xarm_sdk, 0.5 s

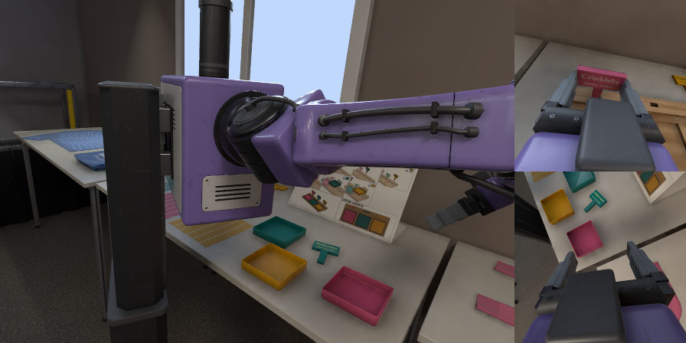R 470 -278 246, -11 63 -77, 99 17 0, 94. L 257 794 97, 85 40 -34, 43 -90 0, 79. Base. Camera -112 -601 473, 40 87 -29, 92 -40 8
right.set_servo_cartesian([470.3, -278.1, 246.3, -180.0, -39.9, 99.8])
right.set_gripper_position(850)
left.set_servo_cartesian([256.9, 794.1, 97.3, 179.4, -69.9, 25.8])
left.set_gripper_position(713)
base.move(0.0, 0.0, 0.0)

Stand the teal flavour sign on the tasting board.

right.set_servo_cartesian([470.3, -278.1, 246.1, -180.0, -40.0, 99.8])
left.set_servo_cartesian([257.0, 794.2, 97.2, 179.5, -69.9, 25.7])
left.set_gripper_position(850)
